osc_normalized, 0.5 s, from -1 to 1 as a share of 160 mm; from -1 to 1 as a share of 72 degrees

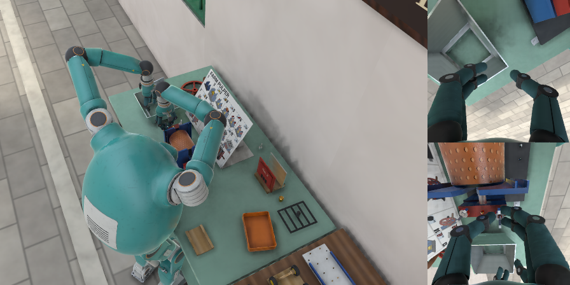R 357 187 163, 1 -1 -100, -91 42 -2, 7, tips 0 -14 145, 12 10 146, -12 11 146. L 402 341 169, 0 0 -100, -90 -43 0, 39, tips 0 29 145, 12 -28 147, -12 -28 147. Base. Camera -528 -728 1581, 52 37 -77, 62 -79 4

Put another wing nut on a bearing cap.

[-0.005, 0.004, -0.068, 0.006, -0.003, 0.000, 1.00, 0.000, 0.000, 0.000, 0.000, 0.000, 0.000, 0.000, 0.000, 0.000, 0.000, 0.000, 0.000, 0.000, 0.000, 0.000, 0.37, 0.000, 0.000, 0.000, 0.000, 0.000, 0.000, 0.000, 0.000, 0.000, 0.000, 0.000, 0.000]
